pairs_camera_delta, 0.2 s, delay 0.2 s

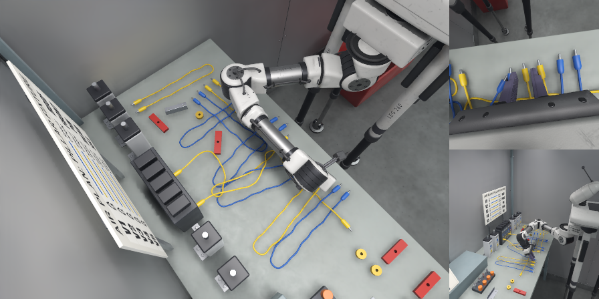R 304 69 954, 39 1 92, 70 65 -30, 26. Base. Camera 1846, -3 -39 -92

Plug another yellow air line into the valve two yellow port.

position x=+1 y=+12 z=+29 rotation rx=+0.0 ry=+0.1 rz=+0.5
